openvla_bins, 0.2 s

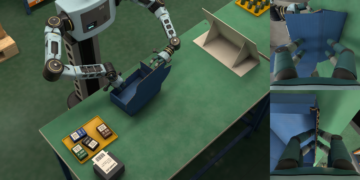R -90 -17 2081, 24 41 88, -75 -50 44, 0, tips 19 -4 130, 19 8 130, -19 7 130, -19 -5 130. L 107 -119 2096, -63 75 -20, 20 41 89, 60, tips 19 38 131, 19 -39 131, -19 -37 131, -19 38 131. Base. Camera 2500, -1 -61 -80

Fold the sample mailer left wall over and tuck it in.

128 128 128 128 128 128 0 128 128 128 128 128 128 128 128 128 128 128 128 123 132 126 127 128 129 132 128 128 128 128 129 128 128 128 128 128 128 128 128 128 128
